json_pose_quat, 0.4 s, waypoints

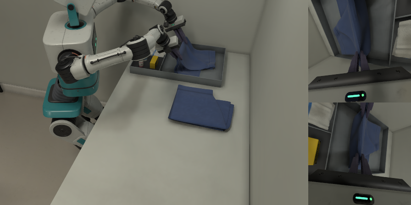R 601 92 99, 56 22 -80, 82 -32 49, 10. L 666 265 98, 49 -8 -87, -81 32 -49, 7. Base. Camera 301 -1219 1009, 8 72 -69, 99 -11 1
{"right": {"position": [0.601, 0.092, 0.099], "rotation": [0.090, 0.752, 0.578, 0.303], "gripper": 0.010}, "left": {"position": [0.666, 0.265, 0.098], "rotation": [0.186, -0.554, 0.791, -0.181], "gripper": 0.007}, "base": [0.000, 0.000, 0.000]}

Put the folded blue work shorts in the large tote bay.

{"right": {"position": [0.573, 0.102, 0.060], "rotation": [0.024, 0.775, 0.573, 0.264], "gripper": 0.006}, "left": {"position": [0.638, 0.276, 0.059], "rotation": [0.141, -0.560, 0.808, -0.114], "gripper": 0.002}}
